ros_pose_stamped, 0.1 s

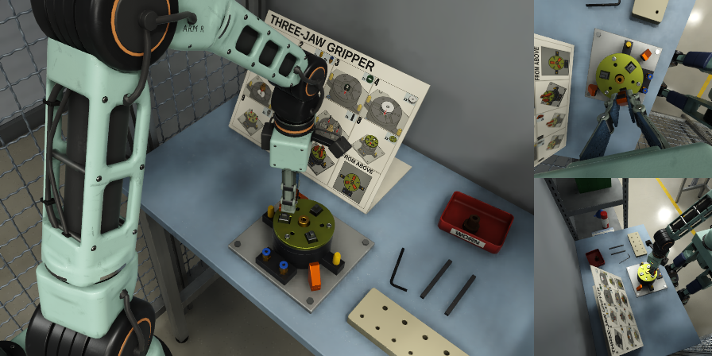R 447 54 151, 0 0 -100, -86 -50 0, 17. Base. Camera -28 -317 867, 50 45 -74, 67 -74 1
pose: {position: {x: 0.4471, y: 0.0539, z: 0.1512}, orientation: {x: 0.867, y: -0.499, z: 0.001, w: 0.002}}
gripper: {position: 0.0169}
base: {forward: 0.0000, left: 0.0000, turn_left: 0.000}

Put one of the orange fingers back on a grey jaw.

pose: {position: {x: 0.4464, y: 0.0547, z: 0.1482}, orientation: {x: 0.867, y: -0.499, z: 0.001, w: 0.002}}
gripper: {position: 0.0000}
base: {forward: 0.0001, left: 0.0000, turn_left: 0.000}
